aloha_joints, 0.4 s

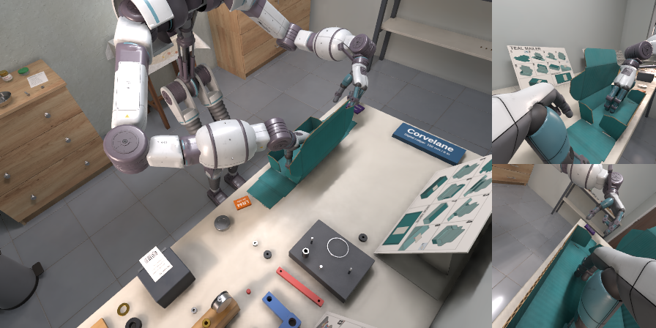R joints 82 46 -86 106 83 -44 -37, 618 -50 21, 14 1 -99, 3 100 2, 107, tips 17 -6 153, 27 121 155, 6 123 155. L joints 27 40 -3 103 89 -69 -13, 612 254 87, -15 -59 -80, -83 51 -22, 56, tips 21 -6 153, 22 -111 155, 9 -54 93. Torso joints 512. Base. Camera 1032 -675 907, -49 41 -77, 73 67 -10
[0.473, 0.703, -0.059, 1.806, 1.560, -1.200, -0.234, 0.47, 0.021, -0.006, 0.153, 0.022, -0.111, 0.155, 0.009, -0.054, 0.093, 1.436, 0.806, -1.505, 1.850, 1.454, -0.769, -0.648, 0.90, 0.017, -0.006, 0.153, 0.027, 0.121, 0.155, 0.006, 0.123, 0.155, 0.512, 0.000, 0.000, 0.000]

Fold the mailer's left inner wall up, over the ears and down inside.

[0.570, 0.710, -0.121, 1.737, 1.620, -1.315, -0.514, 0.30, 0.023, -0.020, 0.139, 0.024, -0.095, 0.139, 0.009, -0.054, 0.093, 1.425, 0.797, -1.517, 1.830, 1.441, -0.765, -0.653, 0.92, 0.022, -0.007, 0.153, 0.030, 0.124, 0.155, 0.006, 0.124, 0.155, 0.511, 0.000, 0.000, 0.000]
